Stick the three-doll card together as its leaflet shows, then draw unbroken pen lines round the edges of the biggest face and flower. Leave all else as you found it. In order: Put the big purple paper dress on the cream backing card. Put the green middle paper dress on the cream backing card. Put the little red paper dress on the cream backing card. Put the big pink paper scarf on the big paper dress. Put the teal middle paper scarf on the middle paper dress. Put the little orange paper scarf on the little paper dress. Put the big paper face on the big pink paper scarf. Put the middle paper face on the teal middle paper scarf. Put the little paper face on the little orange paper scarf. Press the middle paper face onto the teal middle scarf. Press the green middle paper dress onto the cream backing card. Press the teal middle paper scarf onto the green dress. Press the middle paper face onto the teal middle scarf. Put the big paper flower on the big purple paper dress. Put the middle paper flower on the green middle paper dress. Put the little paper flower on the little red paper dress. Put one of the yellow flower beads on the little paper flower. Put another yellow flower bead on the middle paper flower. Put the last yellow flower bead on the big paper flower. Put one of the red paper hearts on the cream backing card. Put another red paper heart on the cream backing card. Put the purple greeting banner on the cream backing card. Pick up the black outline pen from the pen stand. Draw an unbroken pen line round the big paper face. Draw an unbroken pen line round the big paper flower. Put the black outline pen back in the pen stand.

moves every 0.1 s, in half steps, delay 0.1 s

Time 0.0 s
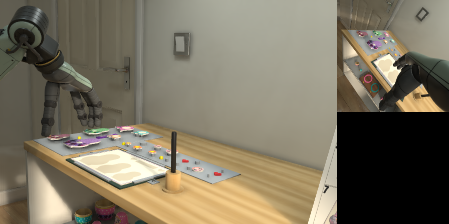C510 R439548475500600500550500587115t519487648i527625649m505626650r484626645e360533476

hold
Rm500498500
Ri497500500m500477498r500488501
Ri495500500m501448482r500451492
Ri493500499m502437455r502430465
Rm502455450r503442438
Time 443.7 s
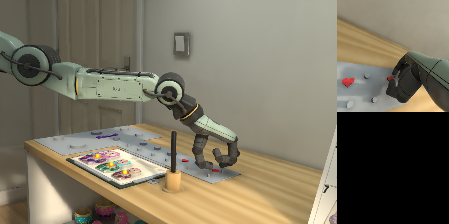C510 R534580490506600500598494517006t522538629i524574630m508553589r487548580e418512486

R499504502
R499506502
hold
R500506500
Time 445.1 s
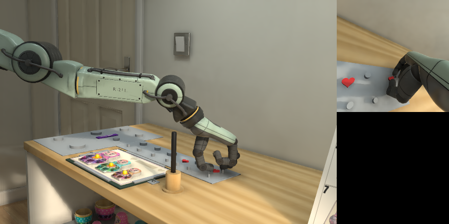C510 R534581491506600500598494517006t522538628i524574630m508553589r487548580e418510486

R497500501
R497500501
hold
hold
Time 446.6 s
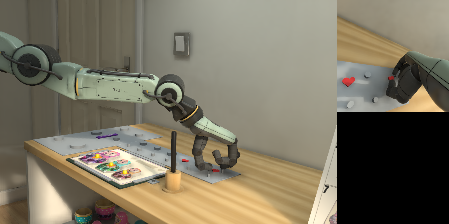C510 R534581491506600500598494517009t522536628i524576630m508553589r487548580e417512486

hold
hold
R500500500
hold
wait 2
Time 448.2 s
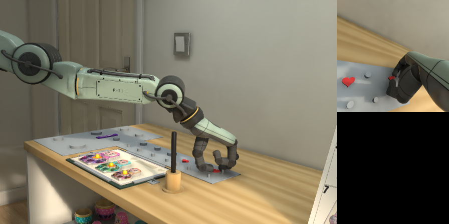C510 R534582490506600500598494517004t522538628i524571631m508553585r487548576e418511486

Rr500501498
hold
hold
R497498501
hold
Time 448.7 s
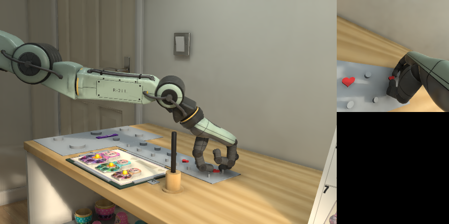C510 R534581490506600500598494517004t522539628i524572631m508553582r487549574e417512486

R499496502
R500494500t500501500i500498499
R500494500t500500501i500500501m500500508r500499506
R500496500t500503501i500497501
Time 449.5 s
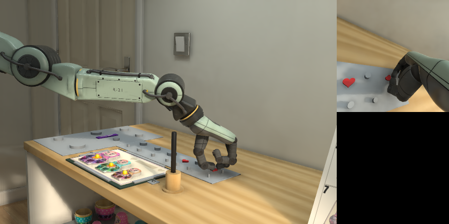C510 R534580491506600500598494517000t522545629i525564631m508553590r487548579e417513486

Rt500504500i500499500
Rt500504500
Rt500500499i500498499
R500496500t500496499i499502499
R500494500t500491501i499509500
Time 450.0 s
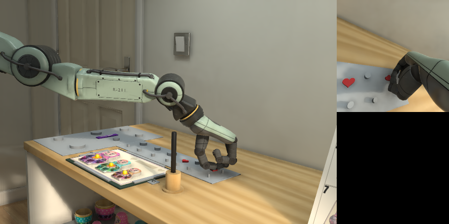C510 R534580491506600500598494517000t522546629i525563631m508553590r487548579e417513486

R497492501499506502500t500489501i498513500
R496494503499514502500i498511500
R497496505499522502500t500496499i499506499
R497498507501526503500i500502500
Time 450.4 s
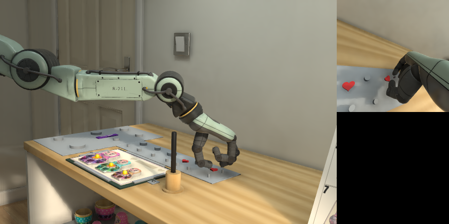C510 R534579491505600500600495507010t522536629i523577631m508553590r487548580e416516488

R498498508501528503500
R498500508498530504500
R497498507498530504500
R496500509500528504500
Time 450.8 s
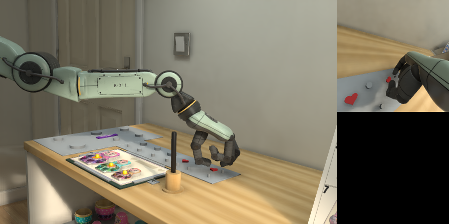C510 R533578493502600499599498484010t522536629i524577631m508553590r487548580e415517493

R497500507500526504500
R499500506499522502500
R498504504499514502500
R499506502499508502500
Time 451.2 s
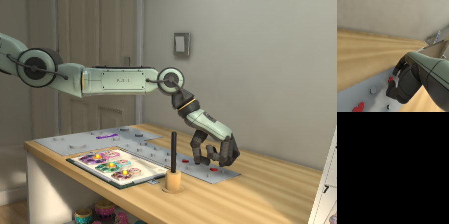C510 R532579494500600500595500468010t522536629i524577631m508553590r487548580e417514496

R499506502
R499506502
R500506500
R500504500
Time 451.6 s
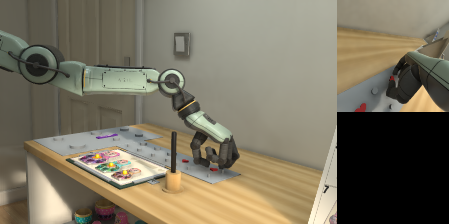C510 R532581494499600499594500467010t522536629i524577631m508553590r487548580e418512496

R500502500
hold
hold
hold
R500502500
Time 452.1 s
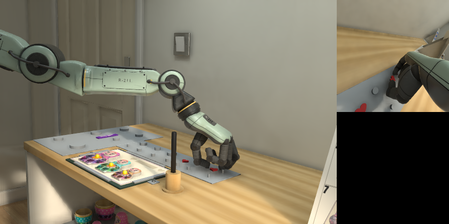C510 R532581494500600499594500467010t522536629i524577631m508553590r487548580e418512496

hold
R500502500
hold
hold
hold
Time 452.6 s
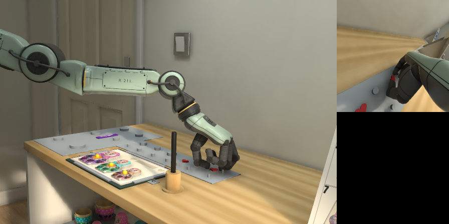C510 R532581494500600499594500467010t522536629i524577631m508553590r487548580e418511496

Rt500503500i500496500
Rt500505500i500495500
Ri500495500
Ri501495500
Rt500499499i500498499m500500499
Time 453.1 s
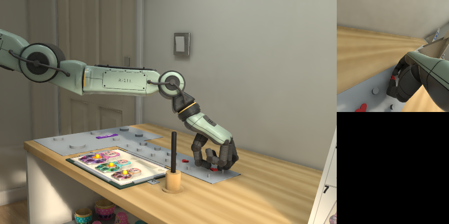C510 R532581494500600499594500467005t522539629i524573632m508553590r487548580e418511496

Rt501500498i501497498m500499496r500500497
Rr500500496
Rt501503499i501495498m500500496
Rm500500496r500500496
Rm500500496
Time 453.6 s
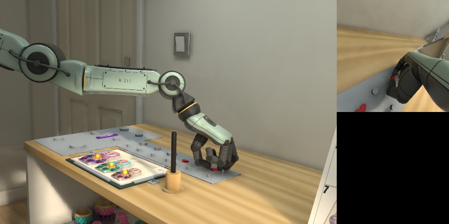C510 R532581494500600499594500467005t522538628i524573631m508552585r487548576e418511496

Rt500503499m500500496r500501497
hold
R499498502r500501498
R499494502
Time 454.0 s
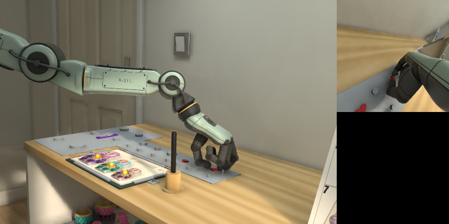C510 R532581494500600499594500467005t522538628i524573631m508553581r487549572e418511496

R499490502
R500486500r500501500
R500484500t500501500i500499500
R501488498t500501501i500499501m499500509r500499509
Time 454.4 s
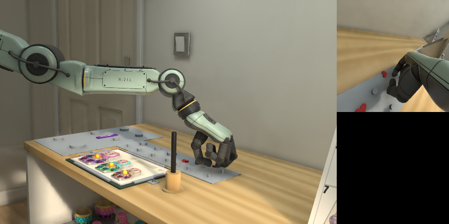C510 R532579494500600499594500467000t522541627i525568629m508552580r487550571e417513496

Rt500504501i500497501
Ri500497501
Rt500504501i501496501
Rt500504500i501496500
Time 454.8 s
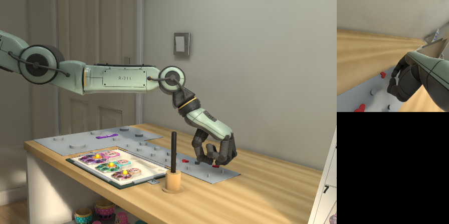C510 R532578494499600499594500467000t523545628i525566631m508552589r487549580e417512496

R500498500t500504500i500497500
R500494500t500501500i500499500
R499490502t500502498i500497498m500500499r500500499
R498486508t500503498i500496498m501500496r500500496
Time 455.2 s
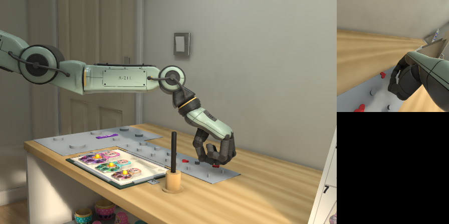C510 R532577494500600499594500467000t522547629i525564631m507552589r487549580e417513496

R501484516499500497500
R507484523m500500496r500500496
R505488527498500499500m500500496r500500497
R507490523499500497500i501497498m500500496r500500497
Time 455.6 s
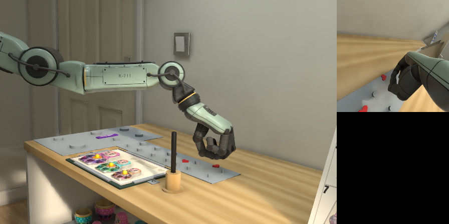C510 R533574498501600499594499467000t522547628i525562631m508552584r487549575e417512499

R505494518m500500497r500501497
R503492512
R501494507
hold
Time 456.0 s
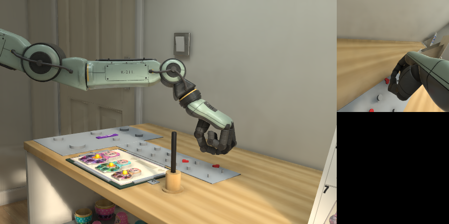C510 R534573502502600499594498467000t522547628i526562630m508553581r487550572e418511501

hold
Ri500498499
R500500500t501498503i499503505
Rt498483516i495524518m500500502r500500501
Rt498460521i494548519r500499504
Rt497452515i496551510m500500507r500499506
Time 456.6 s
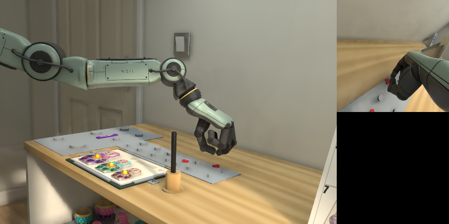C510 R534573502502600499594498467009t522537640i522578645m508552582r487550572e418511501

Rt498462504m500500507r500499506
Rt500480498m500500506r500500504
Rt500490497i500507498
hold
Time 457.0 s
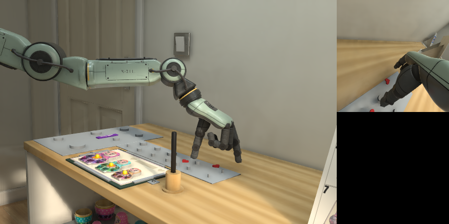C510 R534573502502600499594498467075t520491649i520620650m508552589r487549579e418511501

hold
Rt500507501i500492501
Rt500512502i500487502
Rt500513501i500486501
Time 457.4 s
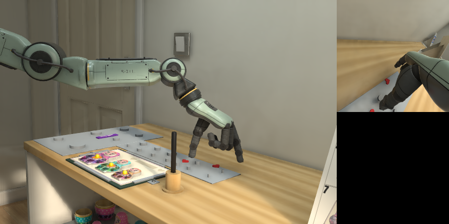C510 R534573502502600499594498467074t519492648i519619649m508552590r487549579e418511501

Rt500512500i500489500
Rt500511500i500490500
Rt500511500i500490500
Rt500511500i500489500
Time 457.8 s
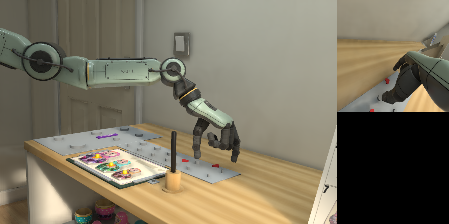C510 R534573502502600499594498467051t519508649i519604650m508552590r487549579e418511501

Rt500511500i500489500
Rt500510500i500489500
Rt500509500i500490500
Rt500509500i501490500
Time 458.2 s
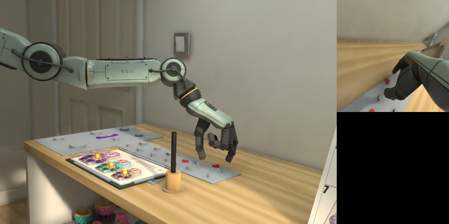C510 R534573502502600499594498467031t519521649i520589650m508552590r487549579e418511501

Rt500509500i501490500
Rt500510500i500495500
Rt500503500i500496500
Rt500504500
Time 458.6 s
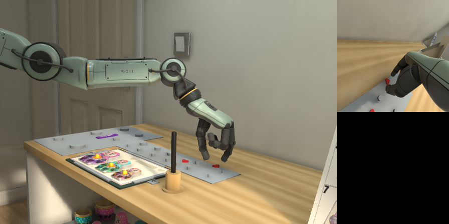C510 R534573502502600499594498467014t519532649i520580650m508552590r487549579e418511501

Rt500502499i500496499m500500499
Rt501506498i501493498m500500497r500500498
Rt500499500i500500501m499500500r500500501
Rt500502500i500499500m499500500r500499500
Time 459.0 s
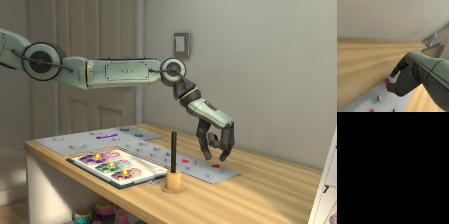C510 R534573502502600499594498467008t520536648i521574649m508552588r487549579e418511501

R500502500t500505499i500496499m500500497r500500497
R500504500t500500501i500502500m500500501r500500501
Rr500500502
R500502500r500500502
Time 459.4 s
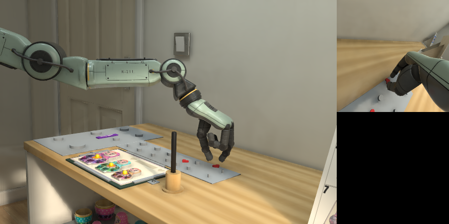C510 R534573502502600499594498467009t520536649i521576650m508552589r487548579e418510501

R500502500
R498502499
R498504499
hold
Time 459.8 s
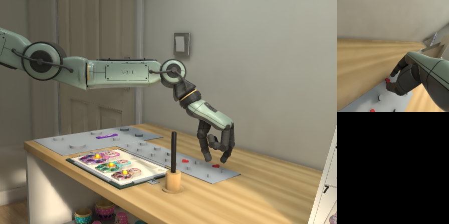C510 R534574502502600499594498467011t519535649i521577650m508552590r487548580e418511500

R500502500
R500502500
R500504500
hold
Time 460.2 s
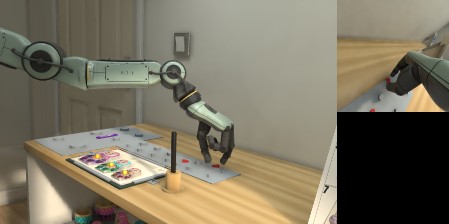C510 R534575501502600499594498467011t519535649i521577650m508552590r487548580e418510500

R501500503
R501500503
hold
hold
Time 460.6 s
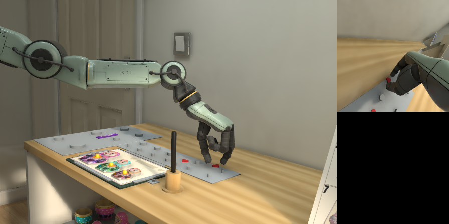C510 R534575502502600499594498467011t519535649i521577650m508552590r487548580e418510501

hold
R498500499
R498502499
R499504497
R501506498
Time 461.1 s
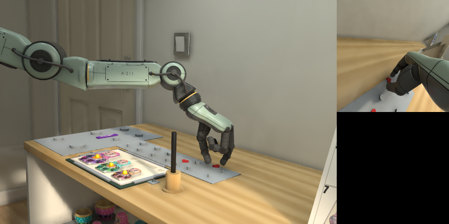C510 R534575502502600499594498467011t519535649i521577650m508552590r487548580e418510500

R501508498
R500506500
R500504500
hold
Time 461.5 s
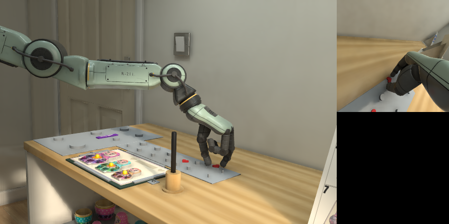C510 R534576501502600499594498467011t519535649i521577650m508552590r487548580e419509500

hold
Rt500500499
hold
hold
R500504500
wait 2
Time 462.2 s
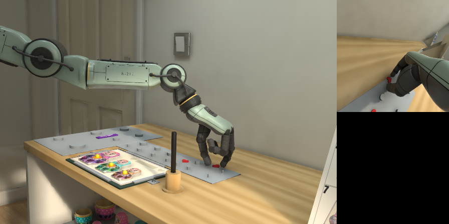C510 R534577501502600499594498467011t519534648i521577650m508552590r487548580e419508500

R500500500
R500496500498498499500
R500488500498494499500t500500501
R499482502501490498500
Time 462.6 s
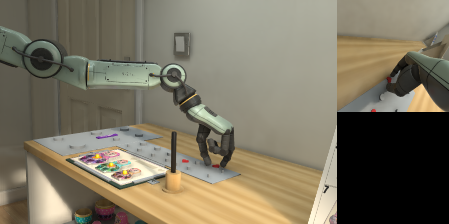C510 R534576501502600498595497468011t519534648i521577650m508552590r487548580e418510500

R499486502501482498500
R501492503499474497500
R504492502500470496500
R502494501502468496500
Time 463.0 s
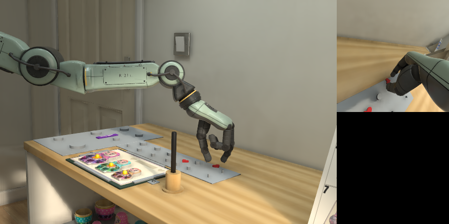C510 R535573502504600498599496483011t519534649i521577650m508552590r487548580e416516497

R502494501502470496500
R500496500502472496500
R500496500502474496500
R502496501501480498500
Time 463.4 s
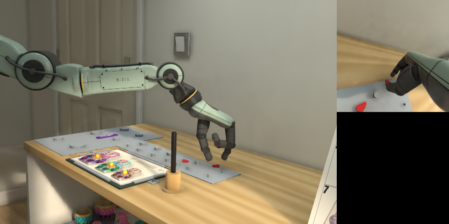C510 R535572502507600500600493506011t519534649i521577650m508552590r487548580e416516493

R502498501501486498500
R500498500501492498500
R498500499500496500500
hold
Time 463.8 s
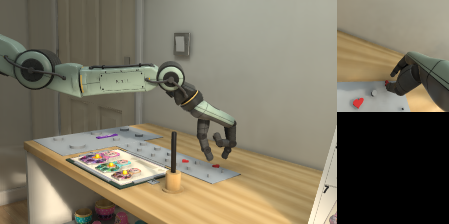C510 R536572502508600501598492516011t519534649i521577650m508552590r487548580e416515492

hold
R500498500
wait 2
Rt500499500i499503501
Rt500489502i499512502
Rt500473502i499526502
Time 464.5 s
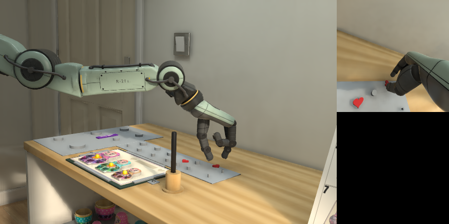C510 R535572502508600501598492516013t519534649i521579651m508552590r487548580e416515492

Rt500465500i499530500
Rt501466497i500529498
Ri500519497
Rt500489497i500513497
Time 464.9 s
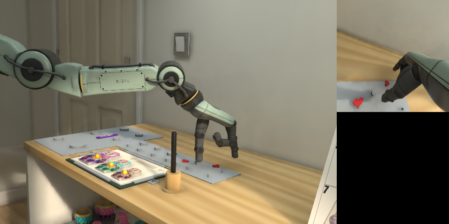C510 R535572502508600501598492516071t520494649i520617651m508552590r487548580e416515492

hold
hold
hold
hold
